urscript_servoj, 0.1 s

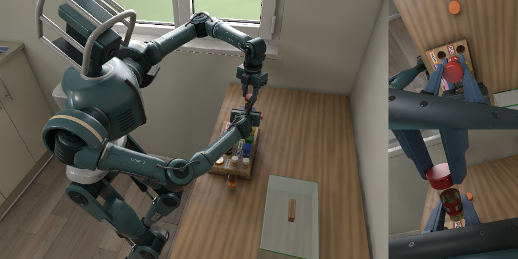R joints 65 -7 -77 59 -67 33 -56, 482 282 938, 0 94 -34, 100 0 -1, 29. L joints 108 52 -103 94 -78 93 -80, 482 284 1004, -2 1 -100, 86 -51 -3, 36. Torso joints 366. Base. Camera 578 -738 1752, -23 71 -67, 96 27 -5
servoj([1.1392, -0.1219, -1.3416, 1.0238, -1.1750, 0.5844, -0.9793]) # right
rq_move(187) # right
servoj([1.8910, 0.9118, -1.7907, 1.6404, -1.3692, 1.6186, -1.3926]) # left
rq_move(173) # left
set_torso([0.366])
set_base([0.000, 0.000, 0.0000])

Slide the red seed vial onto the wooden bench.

servoj([1.1385, -0.0817, -1.3500, 1.0771, -1.1816, 0.5761, -0.9583]) # right
rq_move(255) # right
servoj([1.8725, 0.9689, -1.7992, 1.6578, -1.3954, 1.6050, -1.4314]) # left
rq_move(252) # left
set_base([0.000, 0.000, 0.0001])
